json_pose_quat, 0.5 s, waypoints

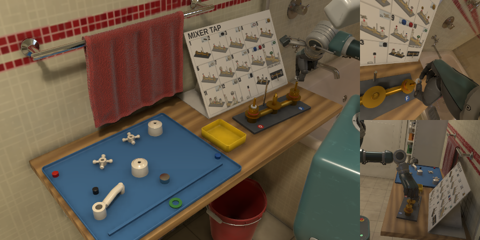R 350 -647 112, 0 0 -100, 47 -88 0, 5, tips 17 32 107, 18 60 108, 6 45 64, -10 42 58, -21 41 52. Base. Camera 49 486 698, 48 -67 -57, -81 -58 1
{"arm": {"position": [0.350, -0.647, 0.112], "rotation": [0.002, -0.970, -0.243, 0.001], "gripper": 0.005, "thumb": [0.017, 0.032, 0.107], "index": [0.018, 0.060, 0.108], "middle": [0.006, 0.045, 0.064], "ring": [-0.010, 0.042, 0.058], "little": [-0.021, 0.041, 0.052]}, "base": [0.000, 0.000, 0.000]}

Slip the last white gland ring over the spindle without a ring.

{"arm": {"position": [0.349, -0.646, 0.101], "rotation": [0.000, -0.970, -0.242, 0.000], "gripper": 0.000, "thumb": [0.018, 0.035, 0.105], "index": [0.019, 0.055, 0.106], "middle": [0.006, 0.045, 0.065], "ring": [-0.010, 0.041, 0.058]}}
